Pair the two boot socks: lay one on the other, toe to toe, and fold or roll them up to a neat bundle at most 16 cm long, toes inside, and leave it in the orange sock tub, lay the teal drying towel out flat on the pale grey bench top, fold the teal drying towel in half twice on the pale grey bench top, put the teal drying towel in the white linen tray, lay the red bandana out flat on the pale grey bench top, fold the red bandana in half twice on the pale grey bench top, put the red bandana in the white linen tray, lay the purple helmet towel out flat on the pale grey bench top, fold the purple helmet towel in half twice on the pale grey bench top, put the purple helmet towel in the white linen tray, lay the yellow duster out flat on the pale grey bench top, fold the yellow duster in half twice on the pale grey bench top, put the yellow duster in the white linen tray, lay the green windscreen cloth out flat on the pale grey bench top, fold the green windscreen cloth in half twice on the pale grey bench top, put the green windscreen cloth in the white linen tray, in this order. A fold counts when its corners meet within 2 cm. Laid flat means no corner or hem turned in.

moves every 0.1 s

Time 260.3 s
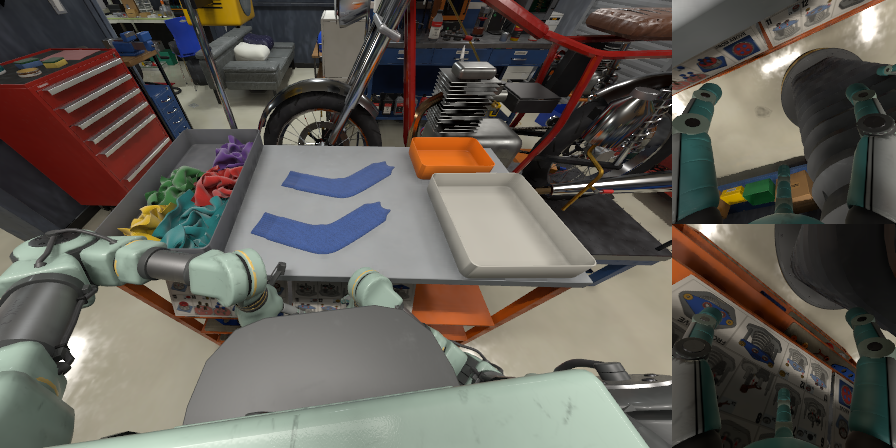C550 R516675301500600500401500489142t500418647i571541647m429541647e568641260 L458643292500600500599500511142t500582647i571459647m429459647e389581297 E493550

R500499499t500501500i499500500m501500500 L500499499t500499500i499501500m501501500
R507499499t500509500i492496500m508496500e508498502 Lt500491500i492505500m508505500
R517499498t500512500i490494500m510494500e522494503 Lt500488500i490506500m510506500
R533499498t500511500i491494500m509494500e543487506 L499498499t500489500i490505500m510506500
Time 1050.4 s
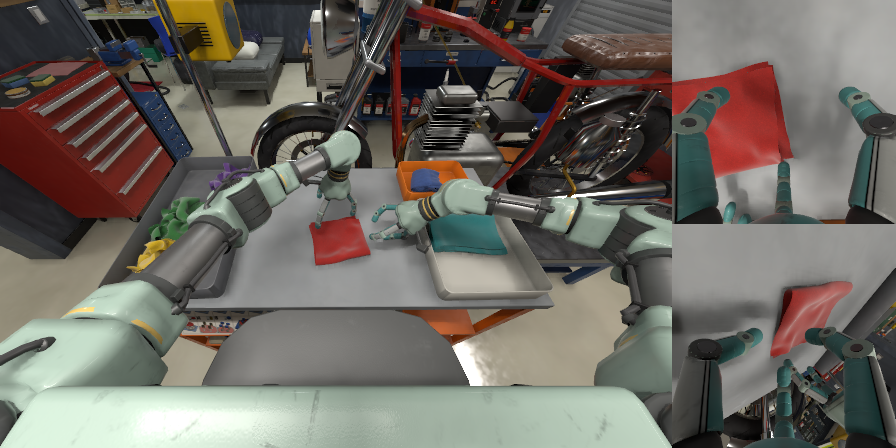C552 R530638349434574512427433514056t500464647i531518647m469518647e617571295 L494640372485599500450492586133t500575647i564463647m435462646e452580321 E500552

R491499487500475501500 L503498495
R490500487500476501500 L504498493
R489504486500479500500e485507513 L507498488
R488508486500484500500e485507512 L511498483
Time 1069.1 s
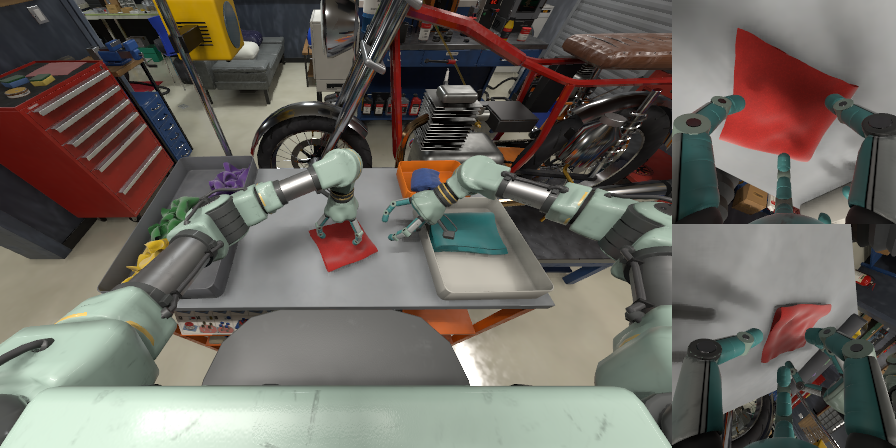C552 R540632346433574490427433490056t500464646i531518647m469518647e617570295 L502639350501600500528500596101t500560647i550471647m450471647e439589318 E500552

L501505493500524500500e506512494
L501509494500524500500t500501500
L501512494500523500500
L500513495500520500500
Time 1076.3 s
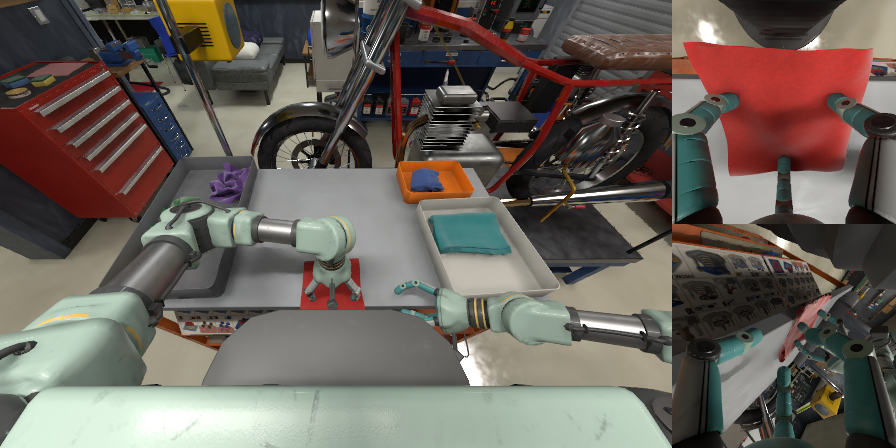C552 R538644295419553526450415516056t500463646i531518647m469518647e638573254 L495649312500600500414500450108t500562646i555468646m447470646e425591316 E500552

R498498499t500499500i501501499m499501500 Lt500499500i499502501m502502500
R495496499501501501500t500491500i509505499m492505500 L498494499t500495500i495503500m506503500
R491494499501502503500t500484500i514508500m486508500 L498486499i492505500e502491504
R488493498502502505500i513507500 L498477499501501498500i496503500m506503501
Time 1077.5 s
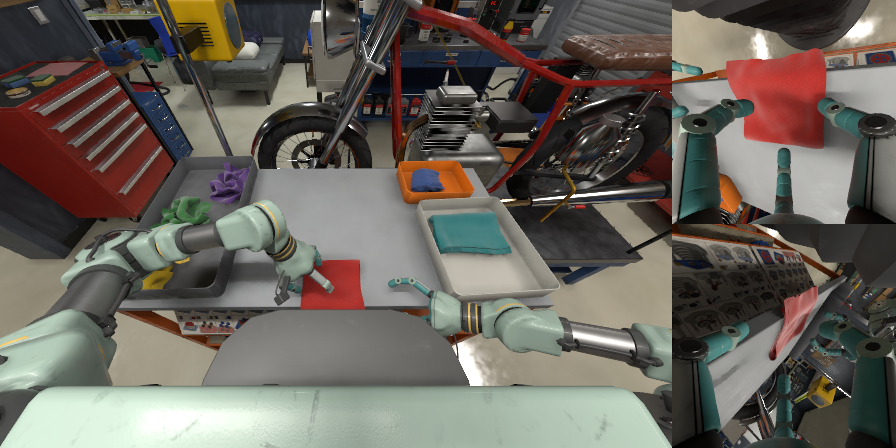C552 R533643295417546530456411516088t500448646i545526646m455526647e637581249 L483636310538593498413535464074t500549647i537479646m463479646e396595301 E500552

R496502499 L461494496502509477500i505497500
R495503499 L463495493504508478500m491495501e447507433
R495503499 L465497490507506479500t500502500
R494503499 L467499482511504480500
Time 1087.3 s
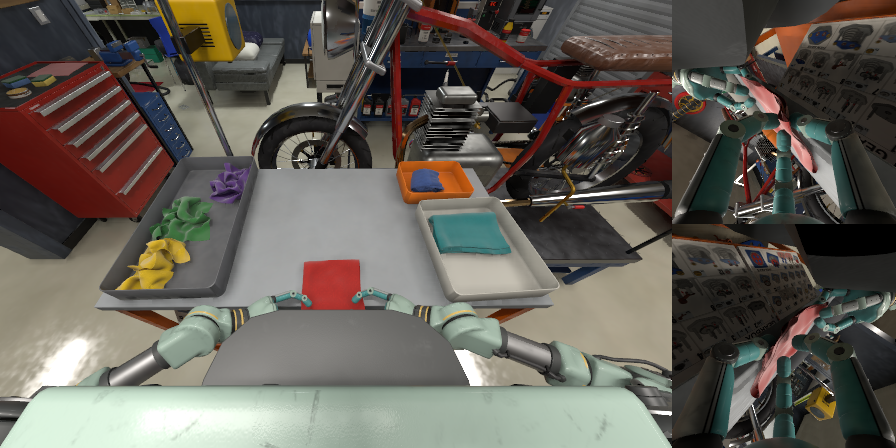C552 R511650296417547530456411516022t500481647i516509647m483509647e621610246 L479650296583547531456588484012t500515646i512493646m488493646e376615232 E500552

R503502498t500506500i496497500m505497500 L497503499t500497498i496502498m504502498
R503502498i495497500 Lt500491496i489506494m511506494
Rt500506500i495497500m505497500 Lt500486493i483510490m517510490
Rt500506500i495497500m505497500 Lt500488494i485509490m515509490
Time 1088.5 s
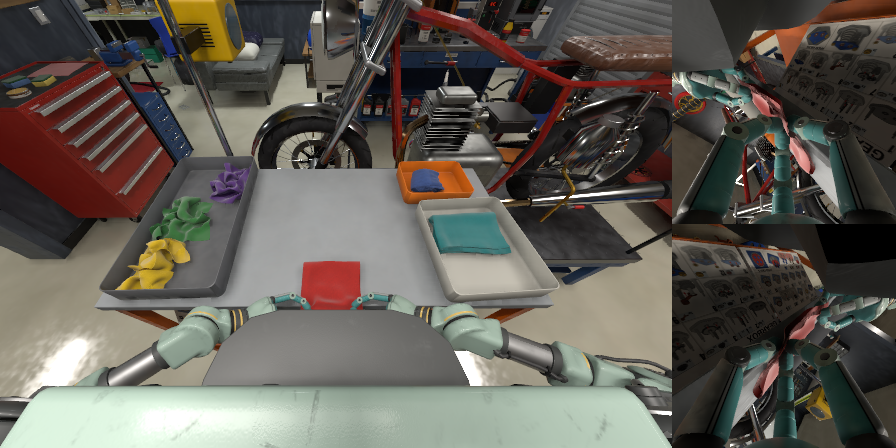C552 R512651296417546530456411516003t500489649i506506648m494507648e622610246 L478651296583547531456588484001t500511645i506495643m495495643e376614232 E500552

Rt500522487i480486483m521484483
Ri481486485
Rt500522488m519485485 Lt500487493
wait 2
R501494500496498500500 L499494500497501500500
R501489501492497500500 L499489501492503500500
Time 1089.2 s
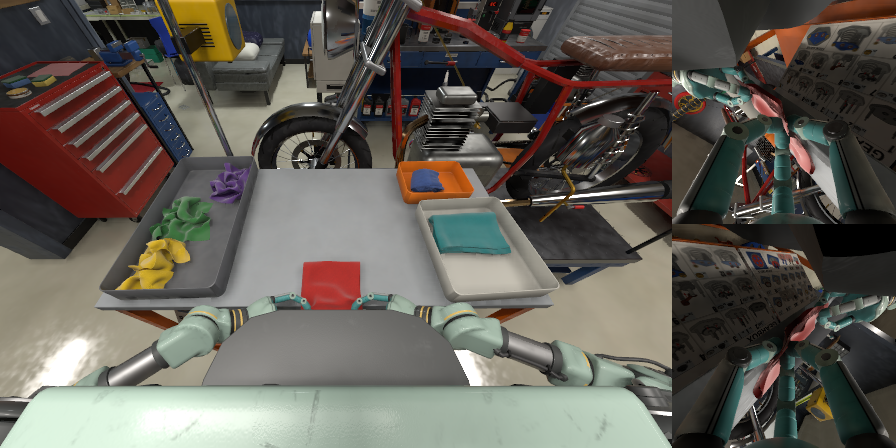C552 R512650296416547528456412517001t500490649i505506647m497507647e622610246 L478650296583547530456588483001t500511645i506495643m495495643e376614233 E500552

R501482504486495500500 L498482504486505500500
R501478505482494500500 L498477506482507499500m512509491
R500475506479495502500 L497475507479505497500
R500475505478498504500 L498474507478502496500
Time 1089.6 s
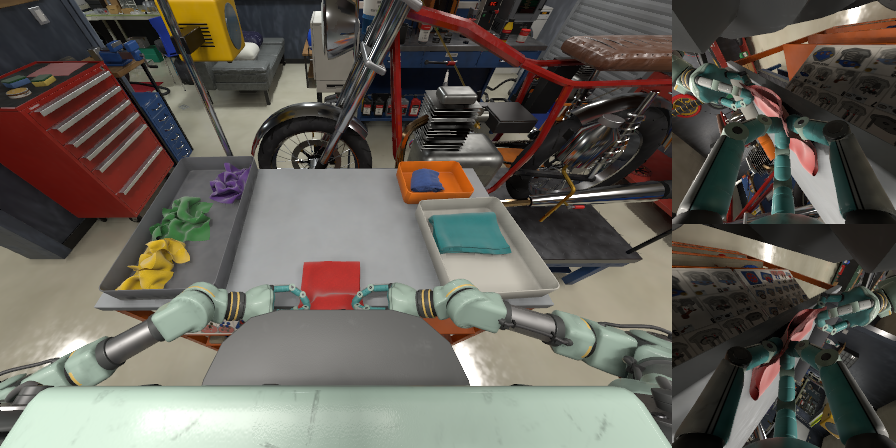C552 R512644297415550514456416532001t500490649i505506647m497507646e624603257 L478644297585551515456584468001t500511645i506495643m495495643e372610243 E500552

R500475505477501505500 L498475507478498495500
R501476506477503506500 L499475507478497494500
R501477508477504506500 L499476507477496493500
R500478510477505506500 L499477509477496493500e499494518
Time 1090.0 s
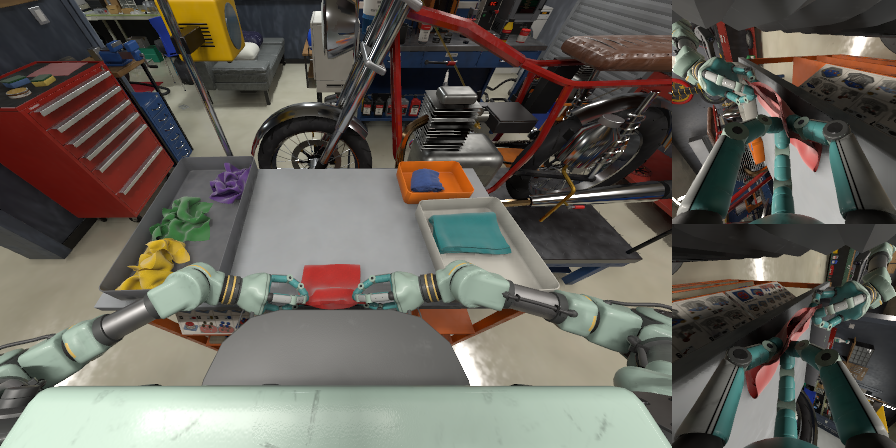C552 R512637299412547505463424554001t500490649i505506647m497507646e625597265 L477636300588548506463575446001t500511645i506495643m496495643e370605252 E500552

R500477511478505506500 L499477510477495494500
R500477511478506505500 L499477510478494494500
R500476511478507504500 L499476510478493495500
R500476510478507504500 L499476510478492496500
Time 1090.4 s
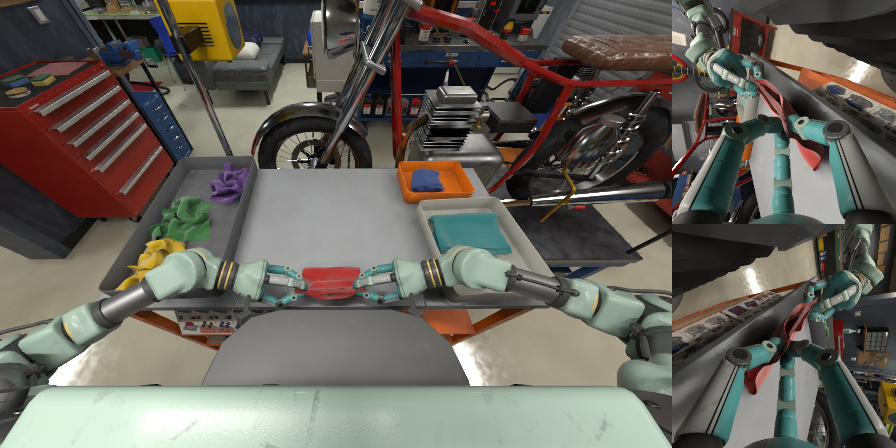C552 R512629303409543499471439574001t500490649i505506647m497507646e625594268 L477629303590543500471561426001t500511645i506495643m496495643e370603256 E500552

R500475510478508503500 L500475511479492496500
R500475511478508503500 L500475512479492496500
R501474512478508503500 L500474512478492496500
R501474513478509503500 L500474513478492497500
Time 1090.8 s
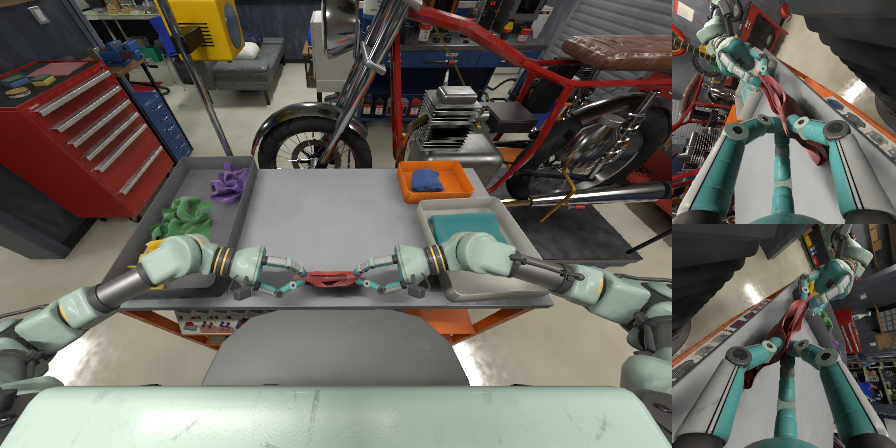C552 R512622306408539498479456587001t500490649i505506647m497507646e626590272 L477622306592540499480545413001t500511645i506495643m496495643e369600261 E500552

R501472514479510502500 L500472514478491498500
R501469515479510501500 L500469516479490499500
R500467516479510501500 L500467517480489499500
R500465517480510500500 L500466517480489500500
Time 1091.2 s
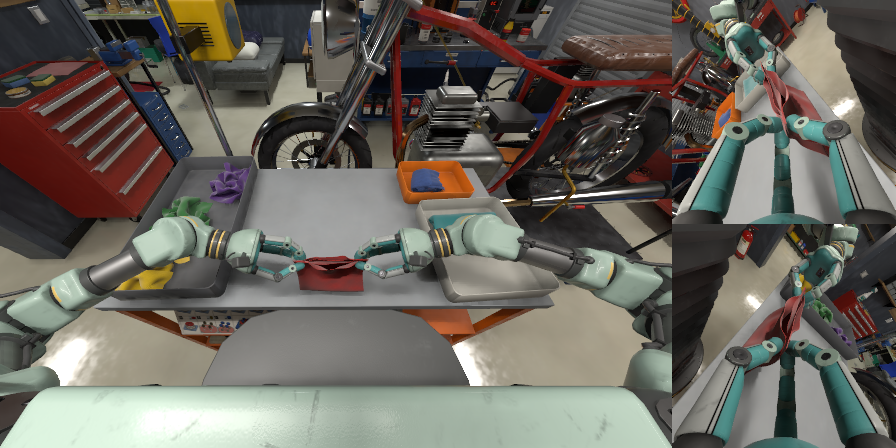C552 R512612312407537499491481598001t500490649i505506647m498507646e626585275 L477612312593538500492520402001t500511645i506495643m496495643e368595267 E500552

R500464515482509500500 L500464515482490500500
R500463512485508500500 L500463512485492500500
R500463508489505500500 L500462508489495500500
R500463505493503500500 L500462505493498500500
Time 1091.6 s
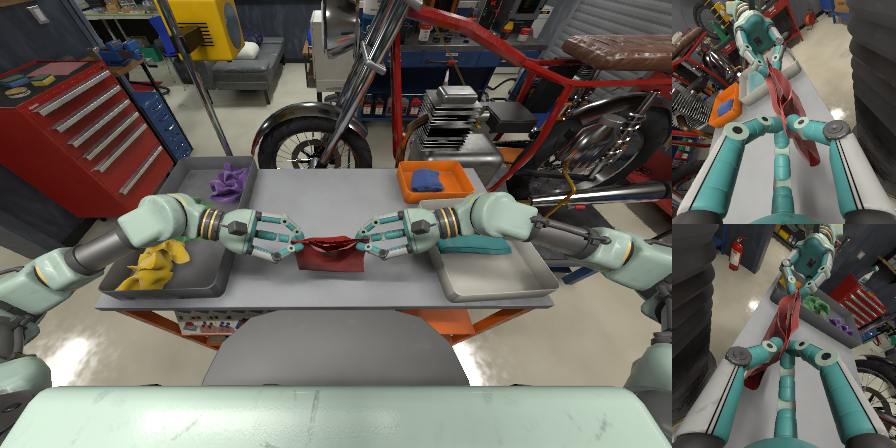C552 R512600316407537500499497600001t500490649i505506647m498507646e627578279 L477600316592538501500503400001t500511645i506495643m496495643e368588272 E500552

R500468502496501500500 L500467502
R500475500 L500475501498500500500
R500484499499500500500 L500484500
hold
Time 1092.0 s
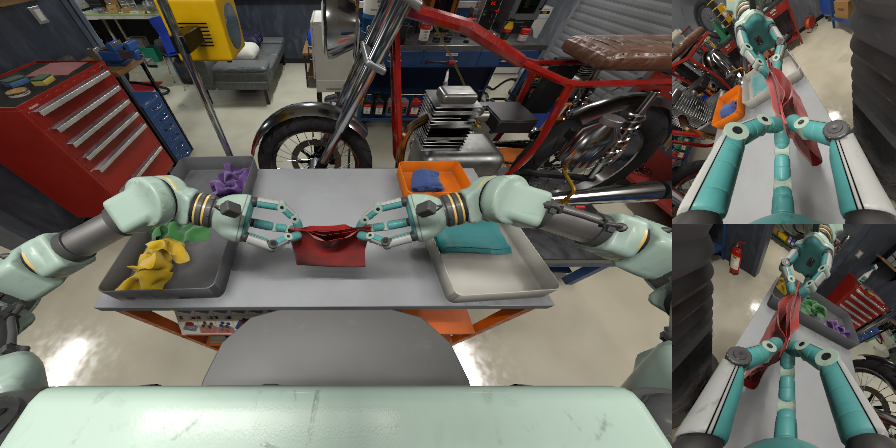C552 R512593317407537500500500600001t500490649i505506647m498507646e627573281 L477593317592538500500500400001t500511645i506495643m496495643e367583276 E500552

hold
hold
R500499499
hold
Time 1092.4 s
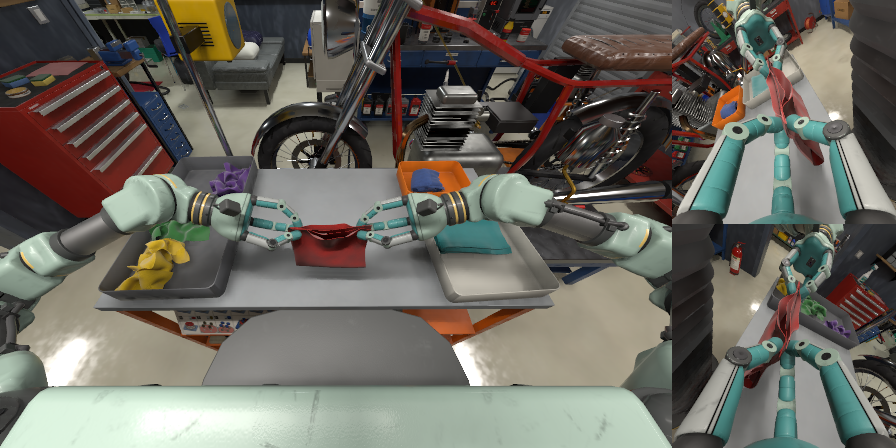C552 R512592317407537500500500600001t500490649i505506647m498507646e627573281 L477592317592538500500500400001t500511645i506495643m496495643e367583276 E500552

hold
hold
hold
B499494500
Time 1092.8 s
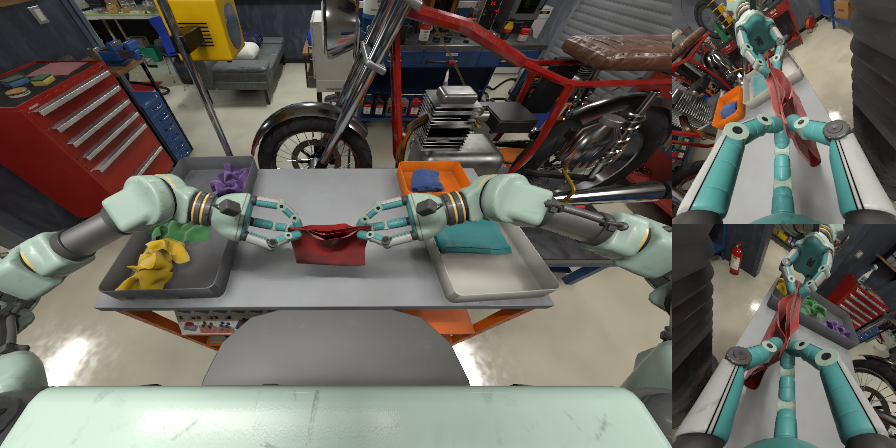C552 R512592317407537500500500600001t500490649i505506647m498507646e627573282 L477592317592538500500500400001t500511645i506495643m496495643e367583276 E500552

B498485500
L502499498500500500500 B496473500
L506498498 B495462500
B493451500
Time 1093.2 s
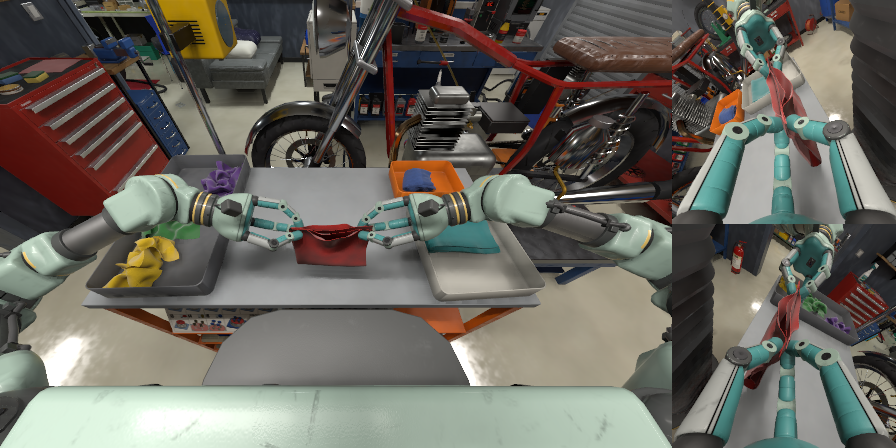C552 R514592316407538500500500600001t500490649i505506647m498507646e627573281 L478593317593538500500500400001t500511645i506495643m496495643e367583276 E500552

B492444500
B492438500
B491435500
B491433500
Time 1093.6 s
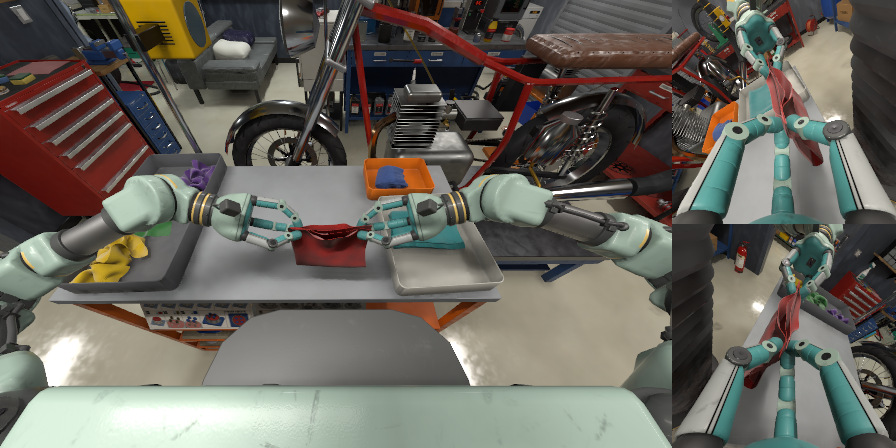C552 R512592317407537500500500600001t500490649i505506647m498507646e624573282 L477592317592538500500500400001t500511645i506495643m496495643e364583276 E500552

B491434500
B492436500
B492441500
B493448500
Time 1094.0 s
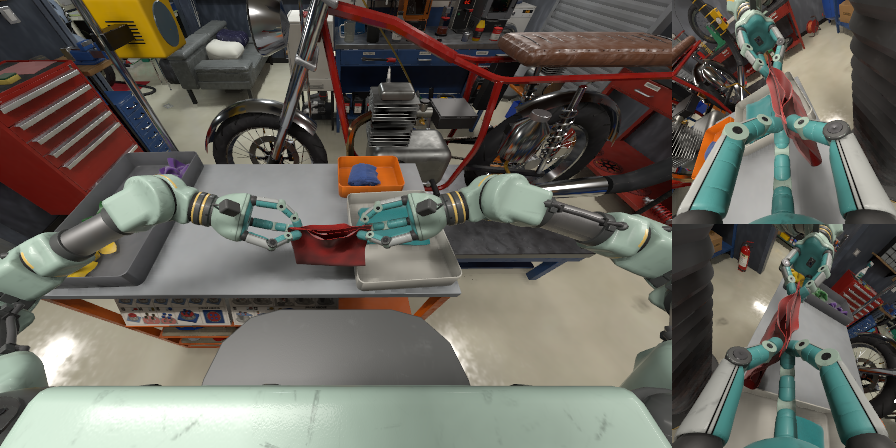C552 R512592317407537500500500600001t500490649i505506647m498507646e623573282 L477592317592538500500500400001t500511645i506495643m496495643e363583276 E500552

B494457500
B495467500
B497478500
B499490500
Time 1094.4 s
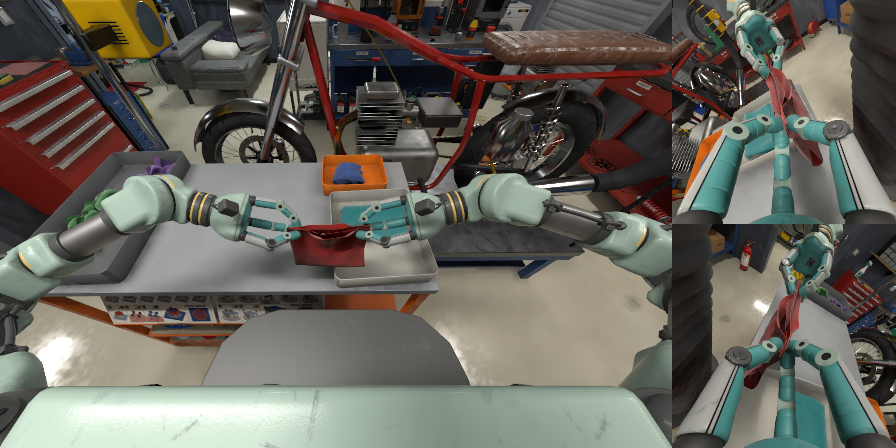C552 R511592317407537500500500600001t500490649i505506647m498507646e624573283 L476592317592538500500500400001t500511645i506495643m496495643e364583276 E500552

hold
hold
hold
hold
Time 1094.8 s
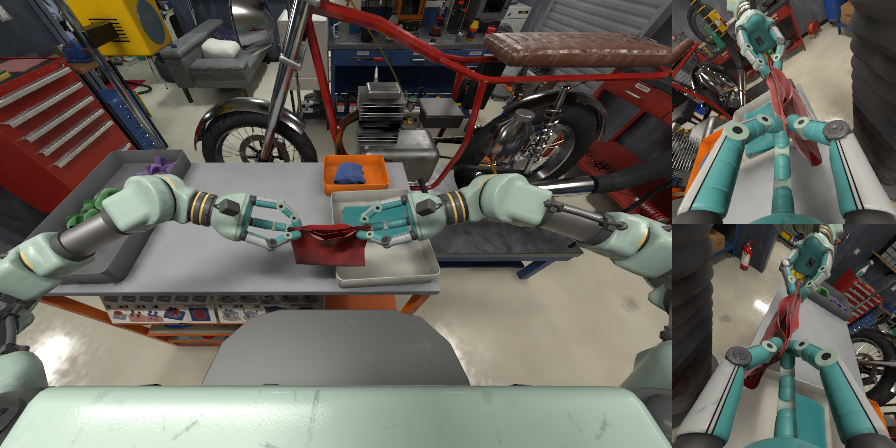C552 R512592317407537500500500600001t500490649i505506647m498507646e628573282 L477593317593538500500500400001t500511645i506495643m496495643e368583276 E500552

hold
hold
hold
hold
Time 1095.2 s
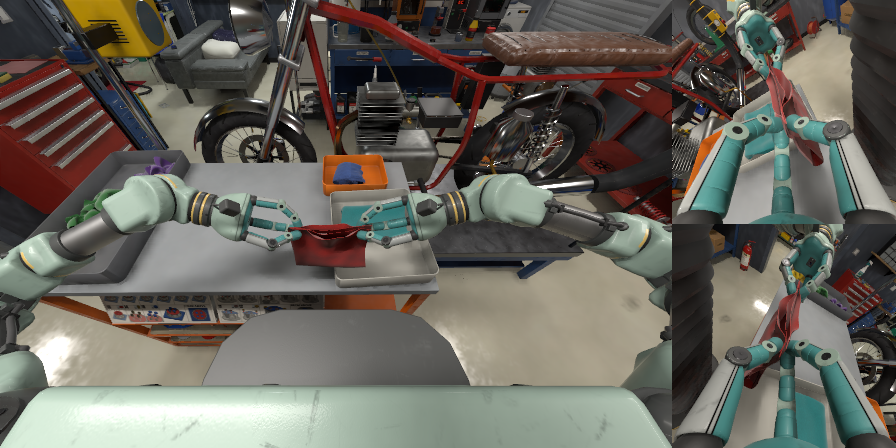C552 R512592317407537500500500600001t500490649i505506647m498507646e627573282 L477592317592538500500500400001t500511645i506495643m496495643e367583276 E500552

hold
hold
hold
hold
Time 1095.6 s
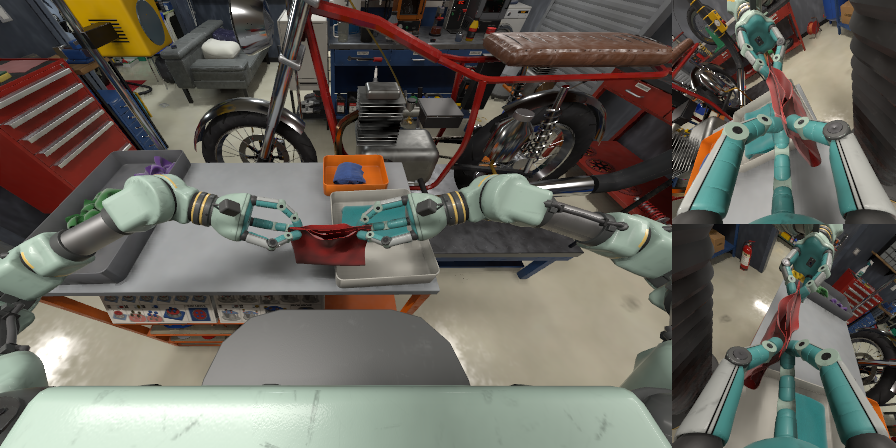C552 R512592317407537500500500600001t500490649i505506647m498507646e627573281 L477592317593538500500500400001t500511645i506495643m496495643e367583276 E500552

hold
hold
hold
hold
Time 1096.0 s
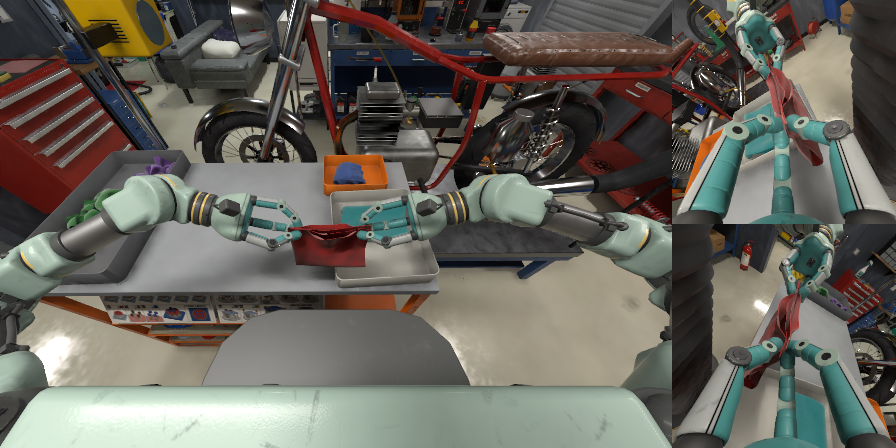C552 R512592317407537500500500600001t500490649i505506647m498507646e627573282 L477592317593538500500500400001t500511645i506495643m496495643e367583276 E500552

hold
hold
hold
hold
hold
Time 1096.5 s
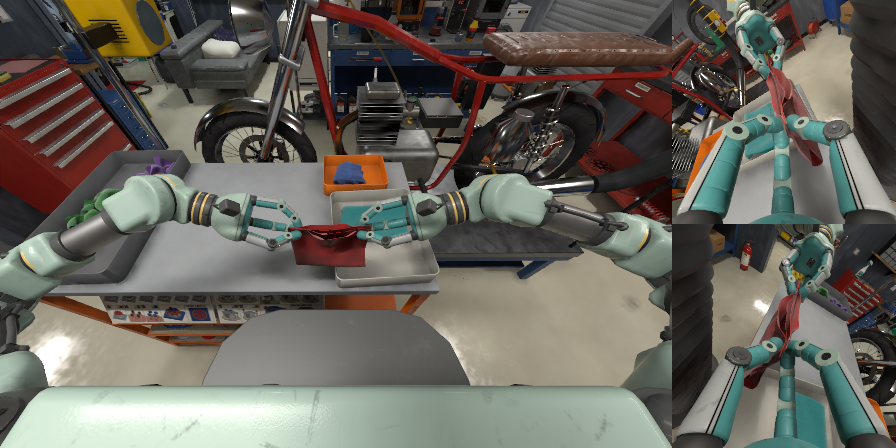C552 R512592317407537500500500600001t500490649i505506647m498507646e627573282 L477592317593538500500500400001t500511645i506495643m496495643e367583276 E500552

hold
R505498499 L505499499
R511498500 L511498500
R520498502 L519499501
R527499503 L525499502
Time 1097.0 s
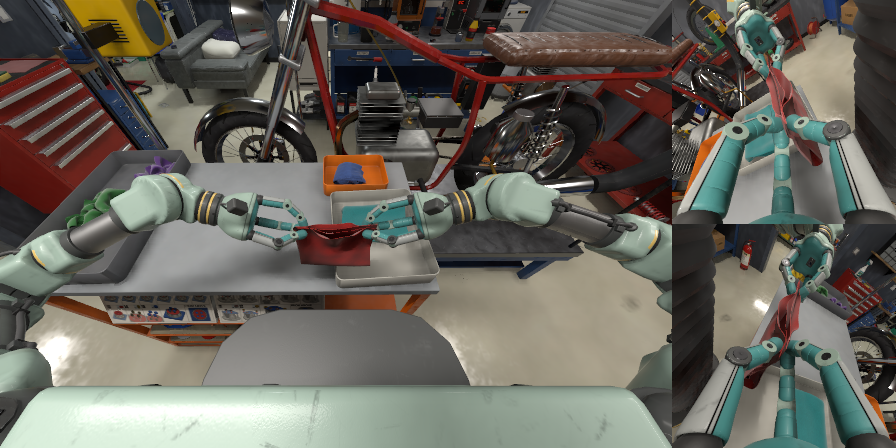C552 R516592317407537500500500600001t500490649i505506647m498507646e629573279 L481592318593538500500500400001t500511645i506495643m496495643e369584278 E500552

R531499503 L529500502
R532500503 L531499502
R532500503 L531500502
R531500503 L530500503
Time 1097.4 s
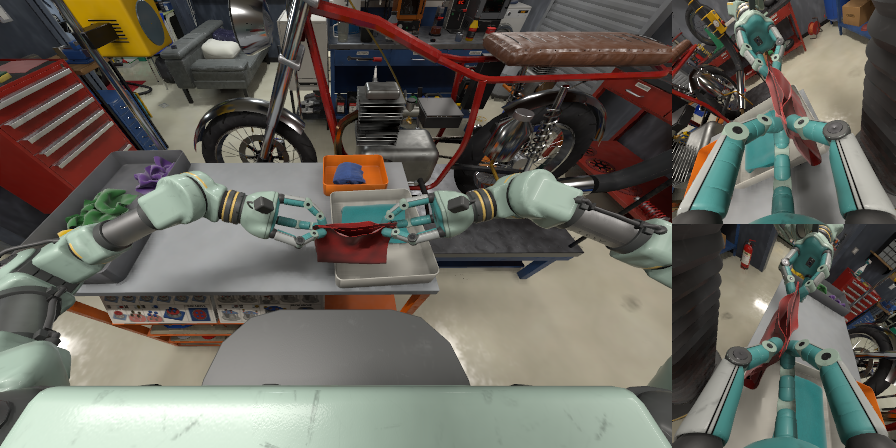C552 R526593319407537500500500600001t500490649i505506647m498507646e632571273 L491593319592538500500500400001t500511645i506495643m496495643e375587286 E500552

R532500502 L530500503
R532500502 L530501503
R532502501 L529502503
R531503502 L528504502
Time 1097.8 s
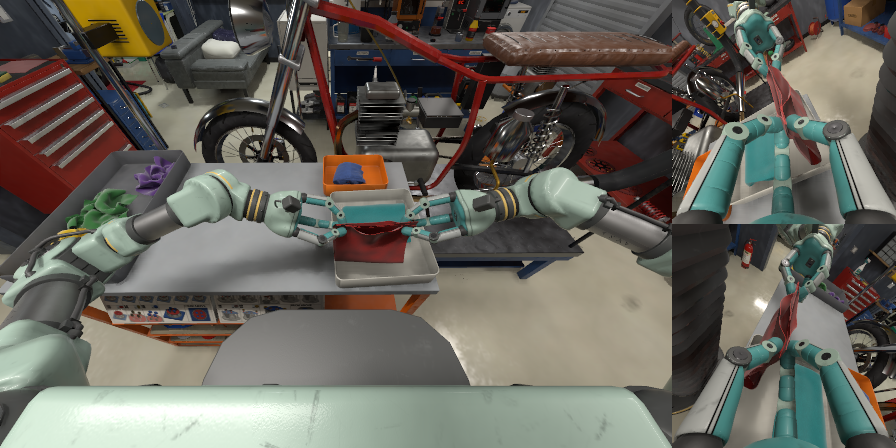C552 R536593319407537500500500600001t500490649i505506647m498507646e635569266 L501594320592538500500500400001t500511645i506495643m496495643e383589293 E500552

R529508501 L526507502
R526512502 L524513502
R522518501 L520519503
R518522501 L515524502
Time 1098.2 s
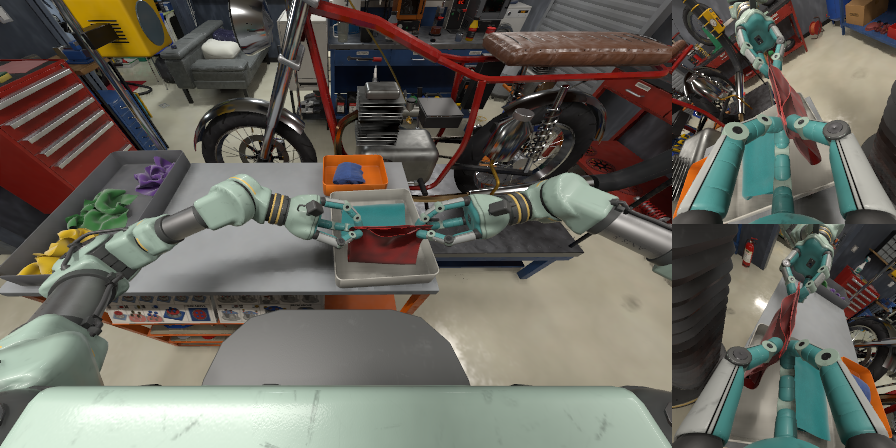C552 R544597320407537500500500600001t500490649i505506647m498507646e637569262 L508597321593538500500500400001t500511645i506495643m496495643e390593298 E500552

R511526500499501499500 L509526500500498500500
R505529500499503499500 L503528499499496500500
R501530500498505499500 L499529499498495500500i486509490
R500530500498506499500 L497530500498494500500
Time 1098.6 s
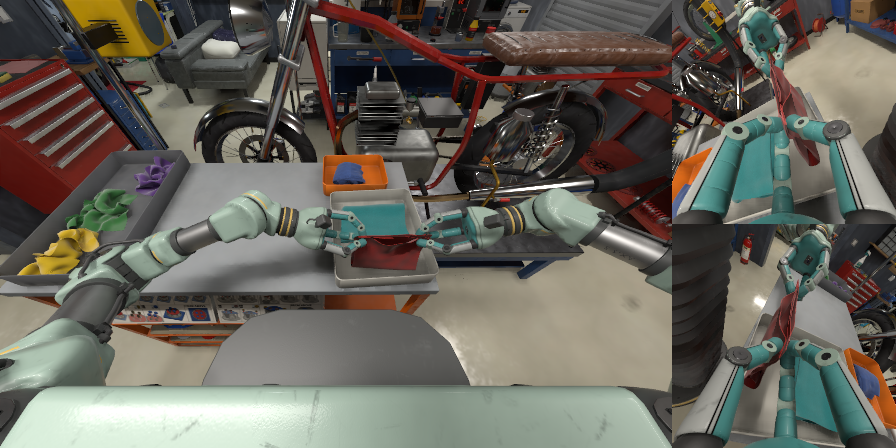C552 R547607321407537502503502600001t500490649i505506647m498507646e637571260 L511607321593538503504499400001t500511645i506495643m496495643e393600295 E500552

R500529500496508499500 L497529501496492500500
R501527501493511499500 L497528502494489501500e502522482
R501523503490514498500 L497524505490486501500
R500519507488516498500 L497520507488484502500
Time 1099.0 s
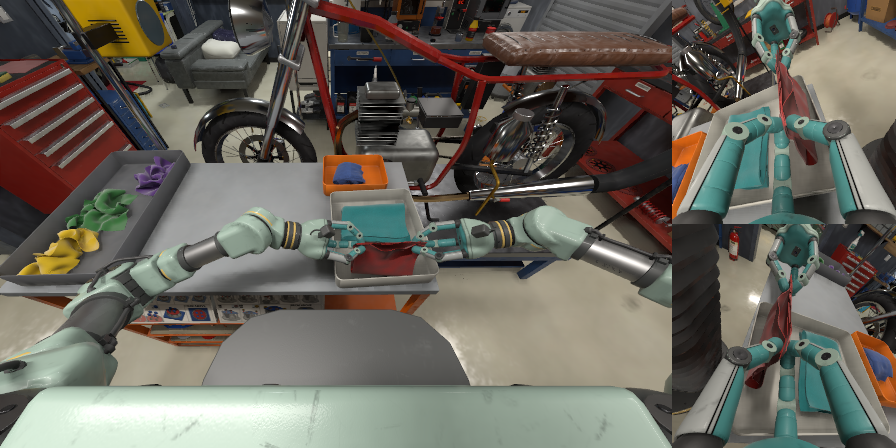C552 R547616322408539510515509598001t500490649i505506647m498507646e637574259 L511616323592539511515491402001t500511645i506495643m496495643e394606290 E500552

R500515510487517497500 L497517511486482502500
R499514514486518497500 L498515513486481503500i486509491
R499513515485518497500e499496508 L498514515485481503500
R499512516485518497500 L497513516485482503500
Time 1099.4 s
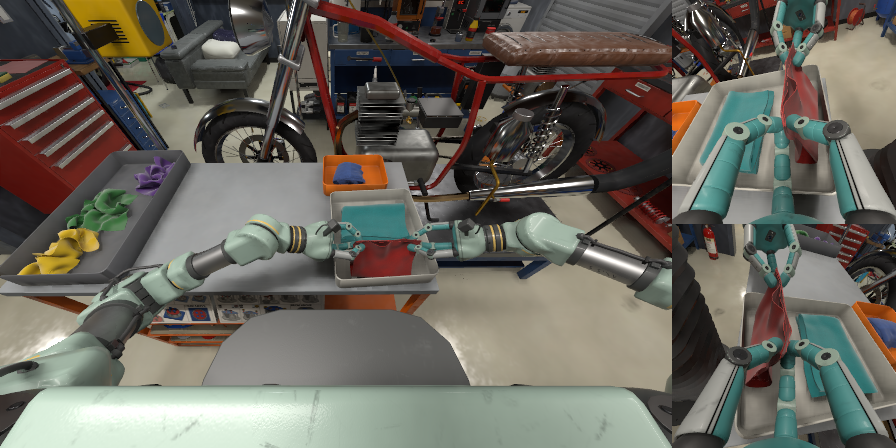C552 R547621327413544521533524591001t500490649i505506647m498507646e636574259 L511621327587544522535477409001t500511645i506496644m496495643e397611288 E500552

R499512516484517495500 L497513516484483504500i486509490
R498512516483516494500 L496514516483484505500
R498512517483516493500 L496513516483484506500
R499512517483515493500 L496512516482485506500
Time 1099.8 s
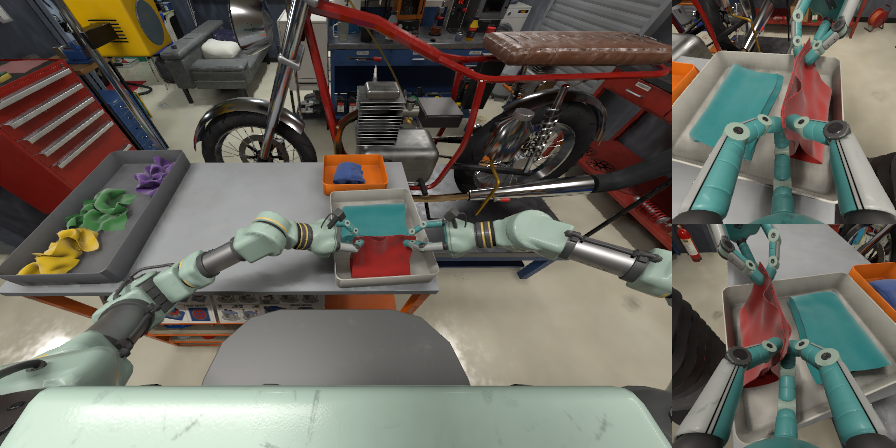C552 R547625332419552526548536580001t500490649i505506647m498507646e635572264 L511626332581552527549464420001t500511645i506496644m496495643e401614289 E500552

R499511517483515493500 L497512517482485507500
R499510517483515493500 L497511517483486507500
R499508515485513494500 L497510515486488506500
R499506512489510495500 L496507511489490504500
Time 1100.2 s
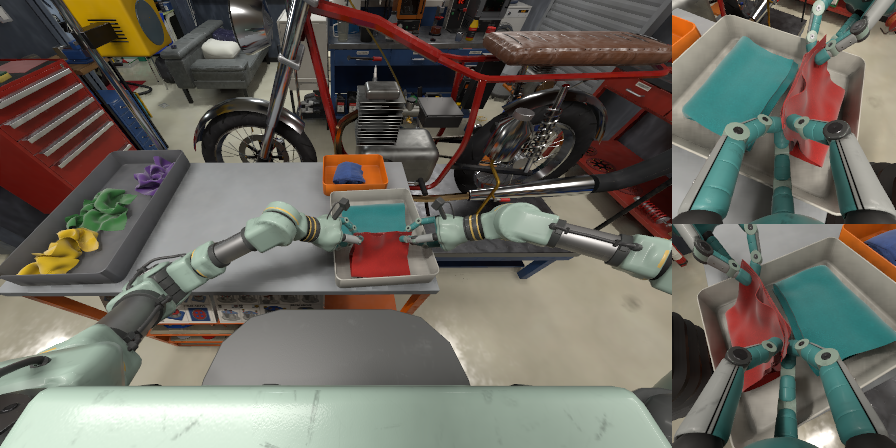C552 R546630338427563527563547562001t500490649i506505647m498507646e633570271 L511630338573563528564454438001t500512645i506496644m496495643e406612294 E500552

R500503507493506497500 L496504507493494503500
hold
hold
R500498499
hold
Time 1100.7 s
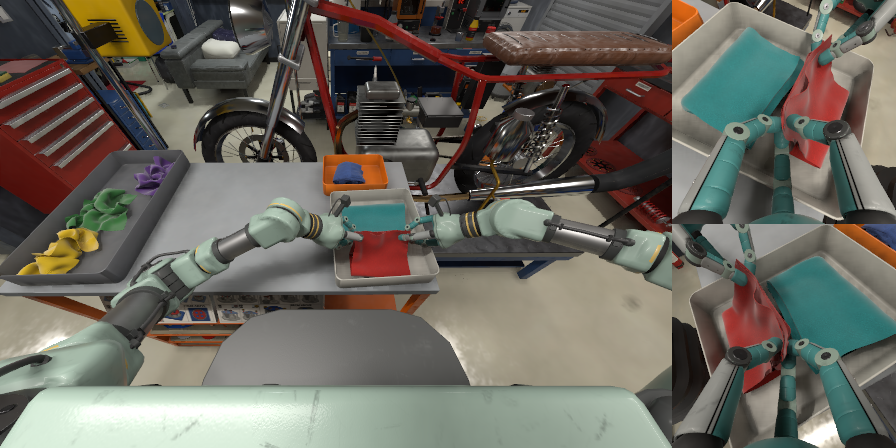C552 R547631339429566526566548557001t500490649i506505647m498508646e632569273 L511631339570565527567452443001t500512645i506496644m496495643e408612295 E500552

hold
R499499502497502498500 L496501502497498502500
R499501505494503497500 L496503505493497503500
R499504509489505494500 L496506509489495505500
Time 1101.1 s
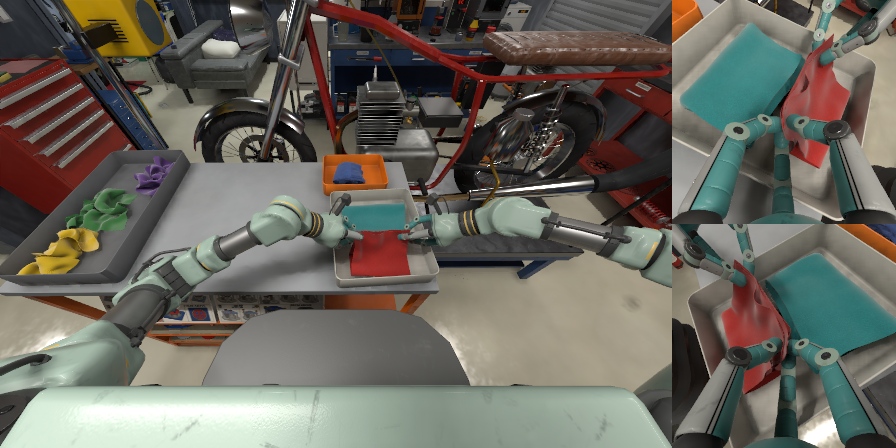C552 R546631340431568525568549554001t500490649i506505647m498508646e631569275 L511632340569568526568451446001t500512645i506496644m496495643e409611297 E500552

R500506513486506492500 L496508512485494507500
R499508515483508491500 L496509514483492508500
R499509516483508491500 L496509516482492509500
R499509516482508491500 L496510516482492509500
